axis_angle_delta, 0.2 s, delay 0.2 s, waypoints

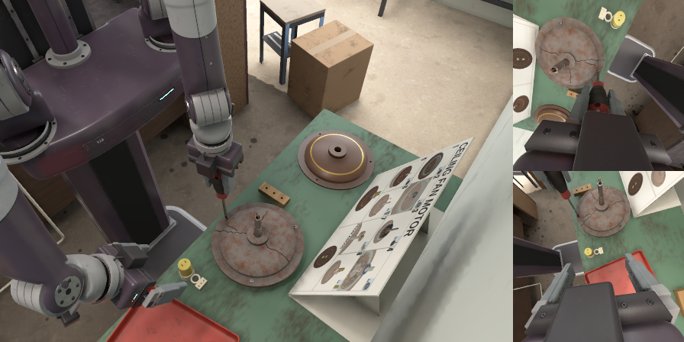R 369 -183 206, 4 58 -82, 100 -7 0, 94. L 321 29 199, 0 0 -100, -97 -23 -1, 33. Base. Camera 676 -288 865, -38 47 -80, 78 63 0

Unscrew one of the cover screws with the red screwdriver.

right position: 0.0 0.1 0.0; rotation: -0.90 -0.39 0.20 0.2
left position: 0.3 0.3 -0.2; rotation: -0.01 0.01 1.00 35.9; gripper: 2.3
base: 0.0 0.0 0.0
